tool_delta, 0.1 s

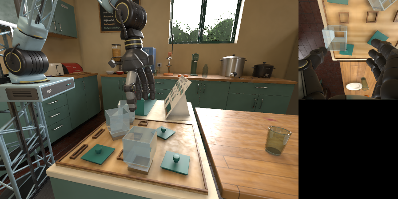R -33 142 482, 10 99 -4, 28 0 96, 112, tips 0 -68 176, 30 66 178, 0 66 178, -30 66 178. Base. Camera 394, 0 28 96, 100 -1 0

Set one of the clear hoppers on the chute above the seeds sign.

R488459526500509500501t500499501i500500500m500500499r500500500 B500500500
